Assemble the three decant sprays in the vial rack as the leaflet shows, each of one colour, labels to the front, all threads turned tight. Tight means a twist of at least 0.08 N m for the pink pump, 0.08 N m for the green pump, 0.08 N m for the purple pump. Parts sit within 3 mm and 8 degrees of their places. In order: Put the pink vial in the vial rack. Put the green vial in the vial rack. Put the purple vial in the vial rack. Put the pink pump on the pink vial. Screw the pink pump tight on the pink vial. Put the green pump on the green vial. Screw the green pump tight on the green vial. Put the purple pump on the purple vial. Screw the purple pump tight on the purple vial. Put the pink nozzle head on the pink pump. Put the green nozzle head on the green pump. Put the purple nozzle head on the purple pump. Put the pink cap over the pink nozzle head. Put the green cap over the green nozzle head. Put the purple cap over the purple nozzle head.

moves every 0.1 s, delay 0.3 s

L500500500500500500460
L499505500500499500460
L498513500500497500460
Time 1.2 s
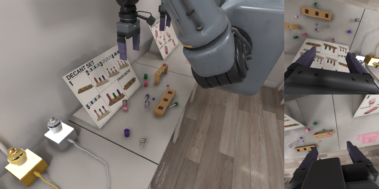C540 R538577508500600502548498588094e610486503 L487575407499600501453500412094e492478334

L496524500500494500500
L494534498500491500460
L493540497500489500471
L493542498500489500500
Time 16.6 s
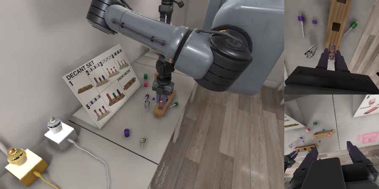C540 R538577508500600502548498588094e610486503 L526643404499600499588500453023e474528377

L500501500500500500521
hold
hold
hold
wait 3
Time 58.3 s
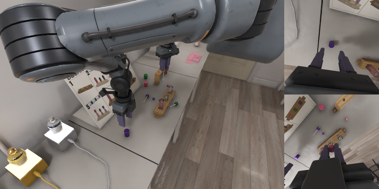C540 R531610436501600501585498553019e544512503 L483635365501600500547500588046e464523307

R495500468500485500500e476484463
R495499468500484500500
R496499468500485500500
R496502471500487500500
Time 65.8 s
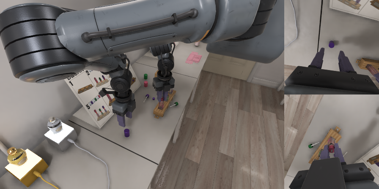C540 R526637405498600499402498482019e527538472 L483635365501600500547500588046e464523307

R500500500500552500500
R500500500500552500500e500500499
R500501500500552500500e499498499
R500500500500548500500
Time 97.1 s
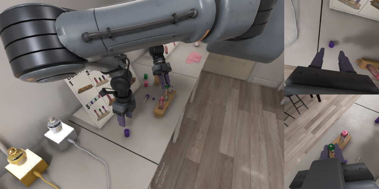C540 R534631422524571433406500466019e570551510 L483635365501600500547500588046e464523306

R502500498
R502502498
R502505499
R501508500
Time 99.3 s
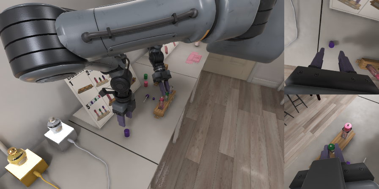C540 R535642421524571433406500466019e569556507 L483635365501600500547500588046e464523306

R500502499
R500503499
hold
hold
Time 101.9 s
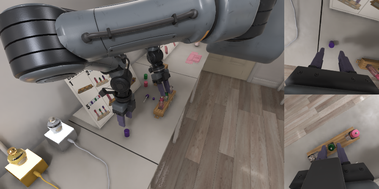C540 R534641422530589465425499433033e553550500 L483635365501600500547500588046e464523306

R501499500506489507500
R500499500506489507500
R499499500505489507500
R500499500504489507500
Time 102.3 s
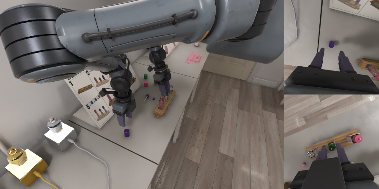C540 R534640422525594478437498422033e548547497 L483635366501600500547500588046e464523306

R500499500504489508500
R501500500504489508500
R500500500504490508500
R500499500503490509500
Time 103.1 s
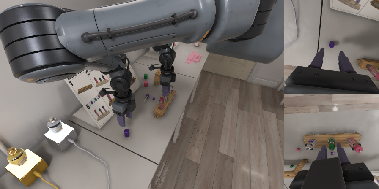C540 R534639422505600496467498406033e541545491 L483635365501600500547500588046e464523306

R500500501500481500500
R500500500500481499500
R500501500500480500500
R500501500500480500500
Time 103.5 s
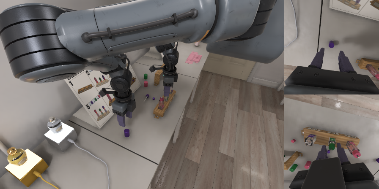C540 R534640421500600498492498400033e538542490 L483635366501600500547500588046e464523306

R500501500500480500500
R499501500500480500500
R500501500500480500500
R500501500500481500500
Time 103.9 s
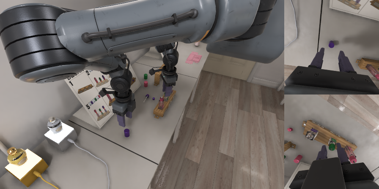C540 R534640421501600498522498403033e537541489 L483635366501600500547500588046e464523306

R500501500500481500500
R500501500500480500500
R501502500500480500500
R500502499500481500500
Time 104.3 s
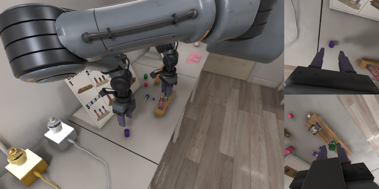C540 R534640421501600499551498414033e536539488 L483635365501600500547500588046e464523306

R500501499500485500500
R500501500500490500500
R500501501
R500500501500499500500
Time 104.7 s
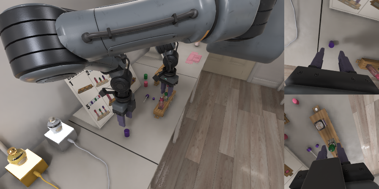C540 R535641421501600499574499433033e535537487 L483635365501600500547500588046e464523306

hold
R500500500
hold
R501502499
R502503499500500500497
hold
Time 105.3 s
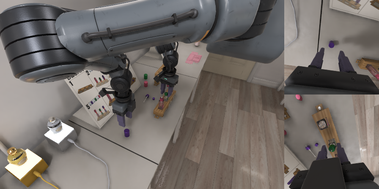C540 R535641421501600500578499437033e534537487 L483635365501600500547500588046e464523306

R501500500
hold
R500500500500500500497
hold
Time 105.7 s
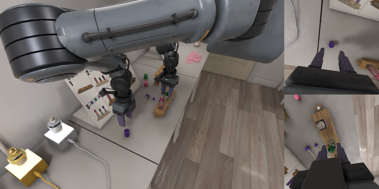C540 R535642421501600500578499437033e534537486 L483635365501600500547500588046e464523306

R500500500500500500497
hold
R500500500500500500497
hold
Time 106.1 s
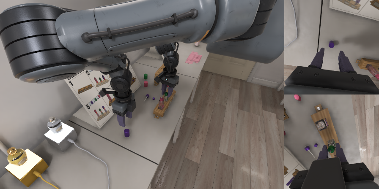C540 R535642421501600500578499437024e534537486 L483635365501600500547500588046e464523306

R500500500500500500497
hold
R500500500500500500497
hold
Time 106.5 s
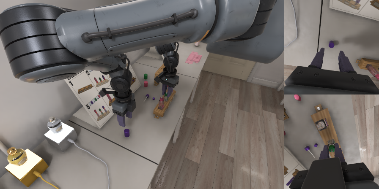C540 R535642421501600500578499437020e534537486 L483635365501600500547500588046e464523306

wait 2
R500501500
R500502500500504500500
R500502500500522500500
R499502500500541500500
R500502500500550500500e508512505
R500502500500552500500
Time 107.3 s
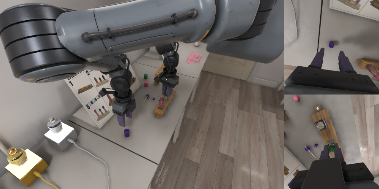C540 R535642421501600499574499432019e534538486 L483635366501600500547500588046e464523306

R500502500500552500500
R500502500500552500500
R500502500500552500500
R500501500500552500500e503505501
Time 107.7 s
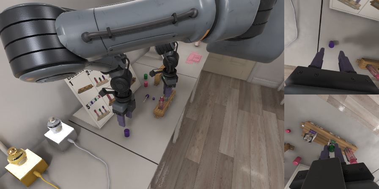C540 R535642421501600498508498400020e538543489 L483635366501600500547500588046e464523306

R500501500500552500500e498498499
R500501500500551500500e500501499
R500501500500551500500e499499499
R500501501500552500500
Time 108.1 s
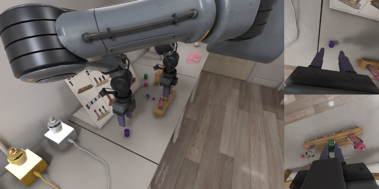C540 R535642421499600498435498424019e541547490 L483635365501600500547500588046e464523306

R500501501500552500500e500500499
R500501500500551499500e497497498
R500501500500551499500e500501499
R501501500500551500500e499500499
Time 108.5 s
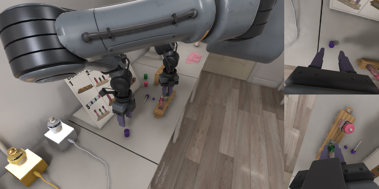C540 R535642422498600499400498493019e541547490 L483635365501600500547500588046e464523306

R501501500500551500500
R501501500500551499500e501501500
R501501500500551499500e499498499
R500501500500548500500
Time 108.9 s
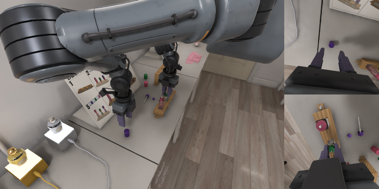C540 R535642422498600501424498565019e541547490 L483635365501600500547500588046e464523306

R501501500500530500500
hold
hold
hold
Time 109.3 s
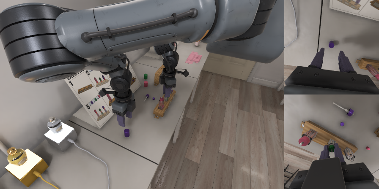C540 R535642422499600502486498599020e542548490 L483635366501600500547500588046e464523307

R501501500500500500510
hold
hold
hold
hold
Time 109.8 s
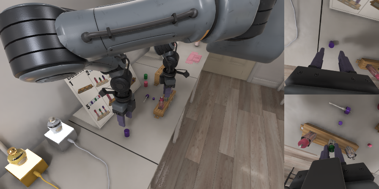C540 R535642422499600502490498599019e542549490 L483635366501600500547500588046e464523306

R500500500500499500500
hold
R499500500
hold
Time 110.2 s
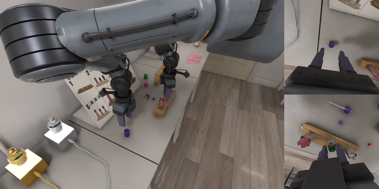C540 R536643422499600502490498599029e542549490 L483635365501600500547500588046e464523306

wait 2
R500500500500478500500e494492498
R500500500500455500500
R500500501500447500500
R501500500500447500500e490486496
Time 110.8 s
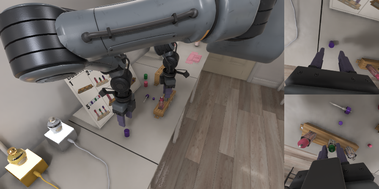C540 R535643422499600502489498599029e542549490 L483635365501600500547500588046e464523306

R500500500500447500500
R499499500500448500500
R500500500500448500500e490485494
R501500500500447500500
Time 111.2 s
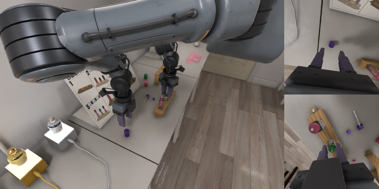C540 R535643422498600501425498566029e538543489 L483635366501600500547500588046e464523306

R500500500500447500500
R500500500500447500500e490484491
R500500500500447500500
R500500500500447500500
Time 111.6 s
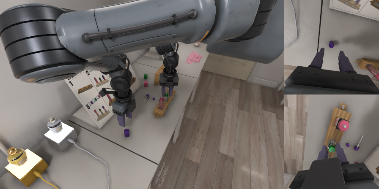C540 R535643422498600499400498491029e534537486 L483635365501600500547500588046e464523306

R500501500500448500500e498497498
R500500500500448500500e500500500
R500500500500447500500e501502501
R499500500500447500500
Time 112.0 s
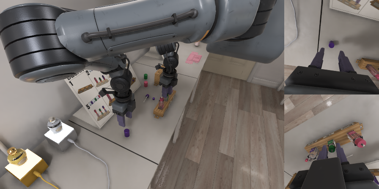C540 R535643421499600498438498421029e530530482 L483635365501600500547500588046e464523306

R500500500500447500500e500499502
R500500500500447500500e501501502
R501500500500448500500e501501502
R499499500500448500500e499498500
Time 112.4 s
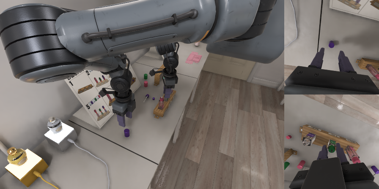C540 R535643421501600498514498401029e529530482 L483635365501600500547500588046e464523306

R500500500500447500500e500500501
R500500500500447500500e500500499
R500500500500447500500e501501501
R500501500500447500500e500500501
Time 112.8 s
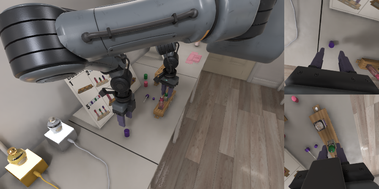C540 R535643421502600499581498442029e530530482 L483635365501600500547500588046e464523306

R501501500500447500500e500500501
R500500500500447500500
R500500500500447500500
R499500500500451500500
